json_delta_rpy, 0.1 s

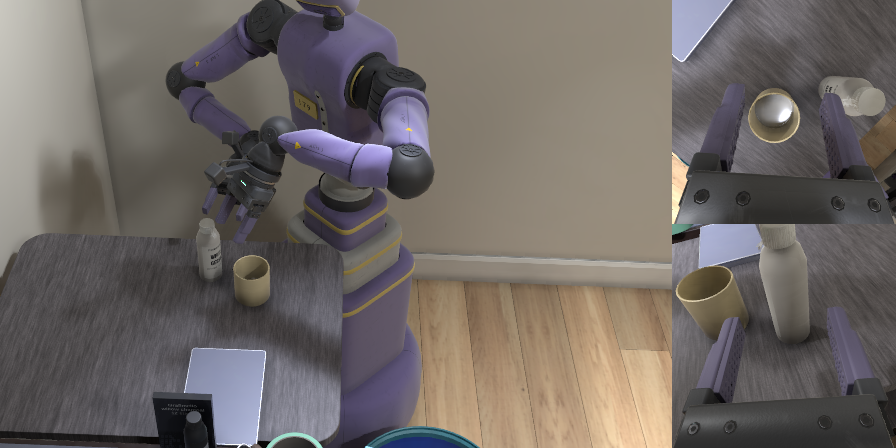R 329 -1 95, 85 51 -12, 51 -86 0, 56. L 406 123 184, 54 -7 -84, -16 -99 -2, 50. Camera 1087 1039 1211, -53 -52 -67, -72 69 3

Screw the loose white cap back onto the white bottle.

{"right": {"position": {"x": -0.9, "y": -0.9, "z": 0.9}}, "left": {"position": {"x": 0.3, "y": 1.6, "z": 0.6}, "rotation": {"roll": -0.2, "pitch": -0.6, "yaw": 0.6}}}
